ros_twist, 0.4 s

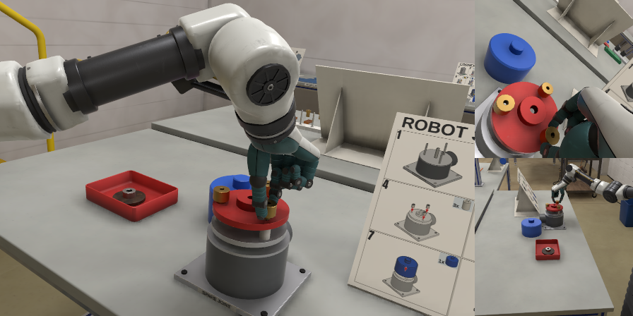R 500 -666 154, 0 0 -100, 100 9 0, 9, tips 15 29 124, 16 63 125, 6 44 68, -10 40 60, -21 39 55. Base. Camera 80 -902 387, 77 54 -33, 60 -80 8

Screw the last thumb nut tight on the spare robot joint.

twist: {linear: {x: -0.003, y: 0.000, z: 0.000}, angular: {x: 0.01, y: 0.01, z: -0.93}}
gripper: {position: 0.000}
thumb: {thumb_x: 0.000, thumb_y: 0.000, thumb_z: 0.000}
index: {index_x: 0.000, index_y: 0.000, index_z: 0.000}
middle: {middle_x: 0.000, middle_y: 0.000, middle_z: -0.007}
ring: {ring_x: 0.000, ring_y: 0.002, ring_z: -0.006}
little: {little_x: -0.001, little_y: 0.003, little_z: -0.005}
cmd_vel: {linear: {x: 0.000, y: 0.000}, angular: {z: 0.000}}
